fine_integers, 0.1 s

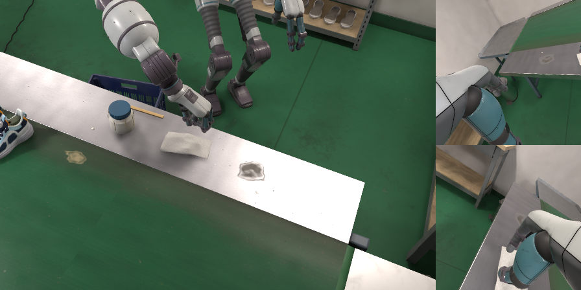R 805 -478 866, -1 0 -100, 76 65 -1, 19, tips 22 31 153, 23 85 155, 9 55 93. L 673 -118 1053, 0 0 -100, -100 0 0, 119, tips 22 14 152, 30 -130 154, 6 -130 154. Camera 1678 -797 1997, -55 25 -80, 37 93 4
80524,-47784,86631,-13035,-28489,55,1911,2170,3056,15301,2268,8545,15477,892,5470,9266,67270,-11818,105263,-22213,22198,0,11900,2154,1353,15194,2991,-12969,15356,582,-13017,15446

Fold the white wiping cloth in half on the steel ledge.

83760,-47107,86322,-10107,-29780,-215,1910,2175,3053,15303,2275,8494,15479,886,5398,9191,67304,-11789,105244,-22215,22215,2,11900,2154,1353,15194,2991,-12969,15356,582,-13017,15446
